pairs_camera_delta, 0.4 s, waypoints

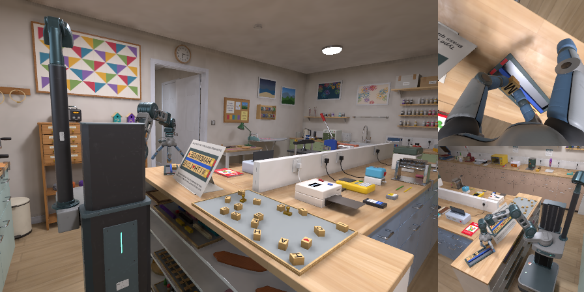R -365 92 1587, -3 99 11, -30 -12 95, 20, tips 0 -20 158, 114 0 146, 0 20 158, -114 0 146. Base. Camera 417, 3 -99 -13

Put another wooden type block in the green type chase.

position x=+27 y=+33 z=+62 rotation rx=+0.6 ry=-0.3 rz=-0.2 grip=-14 thumb thumb_x=+0 thumb_y=+3 thumb_z=-1 index index_x=+0 index_y=+0 index_z=+0 middle middle_x=+0 middle_y=-6 middle_z=-2 ring ring_x=+0 ring_y=+0 ring_z=+0 | base forward=+0 left=+0 turn_left=+0.0
